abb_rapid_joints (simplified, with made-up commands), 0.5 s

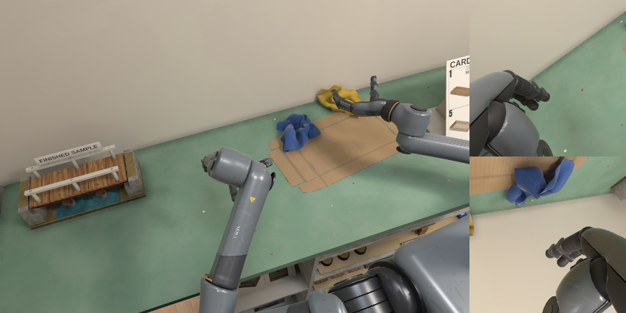R joints 26 59 -39 117 -5 -33 -50, 667 -187 222, 97 -22 13, 25 84 -48, 96, tips 17 -13 122, 29 106 123, 6 107 125, -18 107 121. L joints 14 66 2 131 56 -90 40, 520 313 213, 0 0 -100, -100 0 0, 96, tips 17 13 122, 29 -106 123, 6 -107 125, -18 -107 121. Torso joints 654. Camera -50 464 1027, 60 -19 -77, -38 -92 -7
T_ROB_R: MoveAbsJ [25.6,59.5,-39.0,117.3,-4.6,-33.1,-49.6], v10, fine, tool0;
T_ROB_R: g_MoveTo 96.0;
T_ROB_R: Set_thumb [17.0,-12.6,122.0];
T_ROB_R: Set_index [29.1,106.0,123.5];
T_ROB_R: Set_middle [5.6,106.9,124.6];
T_ROB_R: Set_ring [-18.0,106.8,121.1];
T_ROB_L: MoveAbsJ [14.3,65.7,1.6,131.4,56.3,-89.6,40.1], v10, fine, tool0;
T_ROB_L: g_MoveTo 96.0;
T_ROB_L: Set_thumb [16.8,12.6,122.0];
T_ROB_L: Set_index [29.1,-106.0,123.5];
T_ROB_L: Set_middle [5.6,-106.9,124.6];
T_ROB_L: Set_ring [-18.0,-107.0,121.0];
Set_torso [654.3];

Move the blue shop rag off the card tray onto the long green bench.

T_ROB_R: MoveAbsJ [27.8,54.1,-32.5,117.0,22.1,-59.5,-11.1], v200, fine, tool0;
T_ROB_R: Set_thumb [16.8,-12.6,122.0];
T_ROB_L: MoveAbsJ [14.2,65.7,1.6,131.4,56.3,-89.6,40.1], v10, fine, tool0;
